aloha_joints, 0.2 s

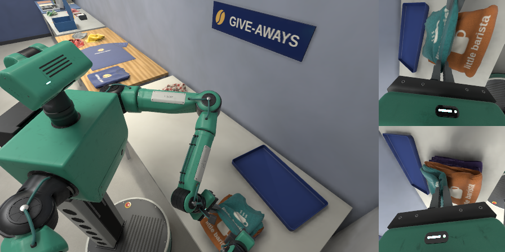R joints 67 45 -81 98 -92 47 -96, 641 -122 157, 24 60 -77, -55 -57 -61, 7. L joints 92 3 -115 104 54 -91 60, 548 -28 156, 59 26 -77, -54 -57 -61, 8. Torso joints 707. Base. Camera 488 -381 950, -10 72 -69, 99 14 0
[1.612, 0.045, -2.012, 1.816, 0.951, -1.591, 1.053, 0.07, 1.177, 0.793, -1.412, 1.703, -1.607, 0.821, -1.668, 0.07, 0.707, 0.000, 0.000, 0.000]

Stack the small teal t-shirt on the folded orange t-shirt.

[1.597, 0.006, -2.043, 1.801, 0.933, -1.597, 1.080, 0.05, 1.148, 0.821, -1.426, 1.721, -1.615, 0.763, -1.691, 0.04, 0.709, 0.000, 0.000, -0.001]
